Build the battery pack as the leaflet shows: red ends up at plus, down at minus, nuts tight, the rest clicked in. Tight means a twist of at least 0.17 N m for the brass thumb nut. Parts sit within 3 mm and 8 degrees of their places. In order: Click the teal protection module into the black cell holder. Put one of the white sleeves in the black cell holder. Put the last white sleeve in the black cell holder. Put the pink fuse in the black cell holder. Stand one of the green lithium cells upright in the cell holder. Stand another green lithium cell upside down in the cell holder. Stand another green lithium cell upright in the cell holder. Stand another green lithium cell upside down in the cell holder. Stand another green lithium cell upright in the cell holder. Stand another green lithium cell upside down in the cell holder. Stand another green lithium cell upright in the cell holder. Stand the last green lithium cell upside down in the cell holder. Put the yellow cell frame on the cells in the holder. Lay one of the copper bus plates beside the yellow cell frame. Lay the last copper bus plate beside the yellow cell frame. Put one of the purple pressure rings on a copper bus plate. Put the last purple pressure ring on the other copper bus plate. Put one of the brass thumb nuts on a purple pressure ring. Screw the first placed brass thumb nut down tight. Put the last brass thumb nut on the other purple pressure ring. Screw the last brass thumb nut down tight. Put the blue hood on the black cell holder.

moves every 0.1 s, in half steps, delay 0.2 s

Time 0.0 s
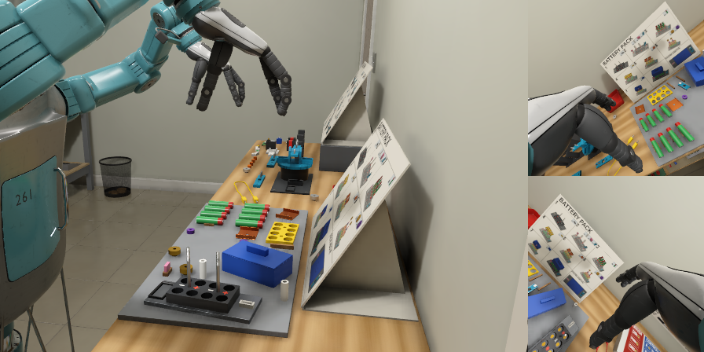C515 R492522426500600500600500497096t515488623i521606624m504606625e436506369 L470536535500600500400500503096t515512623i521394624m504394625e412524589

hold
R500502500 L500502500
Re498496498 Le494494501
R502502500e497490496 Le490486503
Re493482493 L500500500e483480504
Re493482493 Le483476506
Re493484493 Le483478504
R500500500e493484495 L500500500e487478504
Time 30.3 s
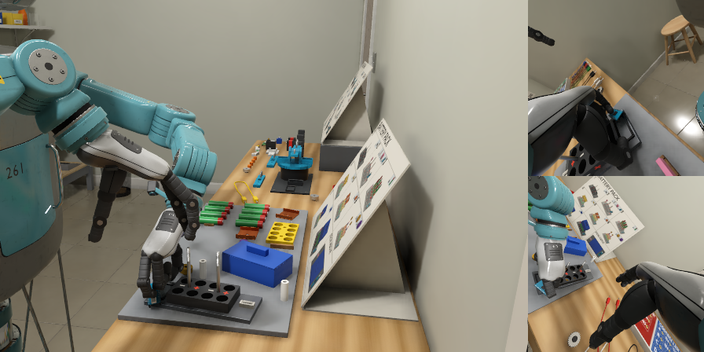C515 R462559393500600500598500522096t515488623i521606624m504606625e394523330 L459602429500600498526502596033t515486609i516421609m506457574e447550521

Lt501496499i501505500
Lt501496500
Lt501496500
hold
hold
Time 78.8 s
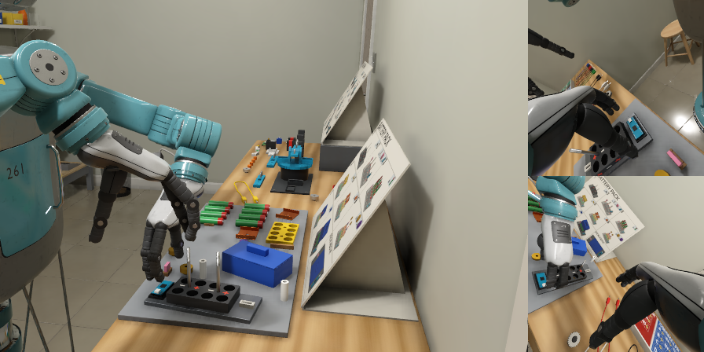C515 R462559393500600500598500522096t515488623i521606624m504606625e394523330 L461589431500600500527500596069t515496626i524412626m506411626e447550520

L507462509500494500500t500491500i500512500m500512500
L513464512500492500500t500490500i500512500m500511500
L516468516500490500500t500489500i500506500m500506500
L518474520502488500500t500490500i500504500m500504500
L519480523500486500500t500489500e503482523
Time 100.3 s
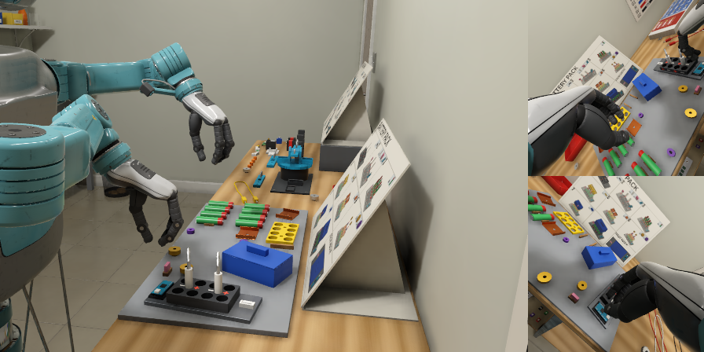C515 R455582438500600500600500492012t515533624i524560625m506561625e438533366 L471561503502600499410502543023t515472624i524434626m506434625e424526580

R494524533500506500500e521488545 L483490599504480502500
R496524528500506500500e515492538 L490494563502486502500
R497524520e507508527
R499516510
L500500498
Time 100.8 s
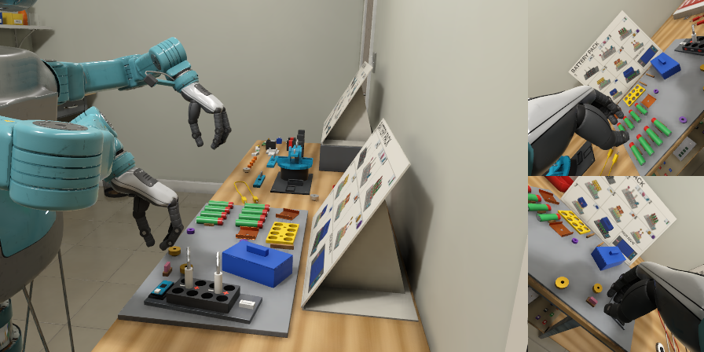C515 R454588447500600500599500486012t515533624i524560625m506561625e443534378 L467559525500600500404500528023t515472624i524434626m506434625e404525592

hold
hold
hold
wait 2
R507522509497500490500
R512542518497500479500
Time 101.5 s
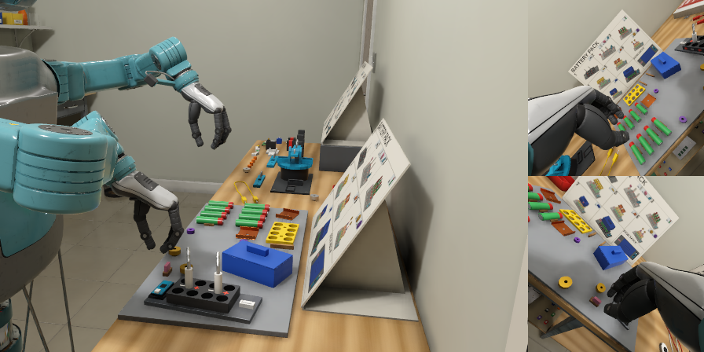C515 R454589448500600500599500486012t515533624i524560625m506561625e443535380 L467559525500600500404500528023t515472624i524434626m506434625e404525592

R510544517498498482500
R507534509499498490500
R504526502
R500520500500500498500
R500512500
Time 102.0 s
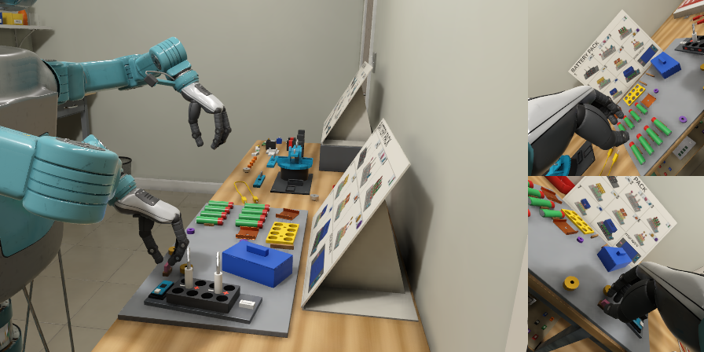C515 R456598451511599498598489487012t515533624i524560625m506561625e444540385 L467559525500600500404500528023t515472624i524434626m506434625e404525592

hold
hold
Rt500502500i500497500m500498500
Rt500505500i500495500m500495500
Ri500495500
Rt500504500i500494500m500495500
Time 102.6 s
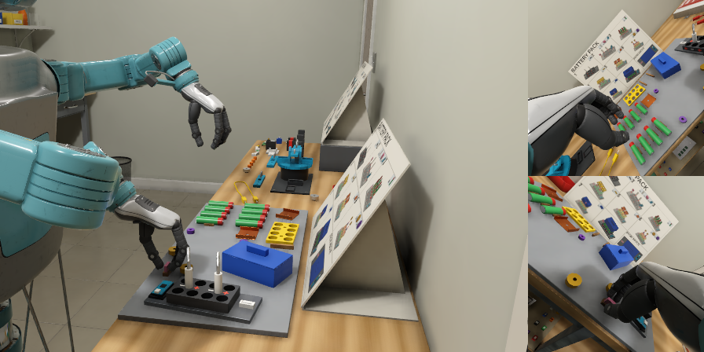C515 R456600451512599498598488487011t515534624i524560626m506560625e444542385 L467559525500600500404500528023t515472624i524434626m506434625e404525592

Rt499500500i500494500m500495500
Rt500504499i499497499m500498499
Rt501513495i498495497m500496497
Rt502522491i498492495m499493495
R498498500t503522491i498490495m499492495
